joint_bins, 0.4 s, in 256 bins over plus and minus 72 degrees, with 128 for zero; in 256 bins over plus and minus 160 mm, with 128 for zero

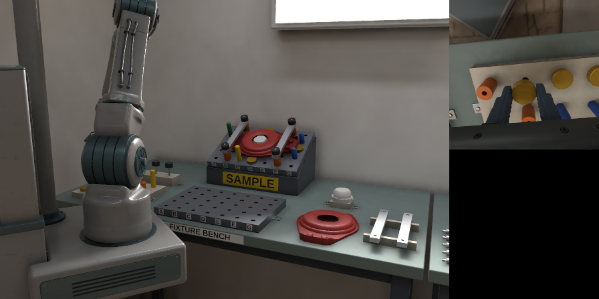R joints -53 27 30 122 -24 35 62, 145 408 64, 1 1 -100, -61 79 0, 33. Torso joints 500. Base. Camera -140 -925 455, 44 87 -22, 90 -45 0

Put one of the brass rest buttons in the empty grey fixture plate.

150 115 133 134 138 133 104 54 128 128 128 128
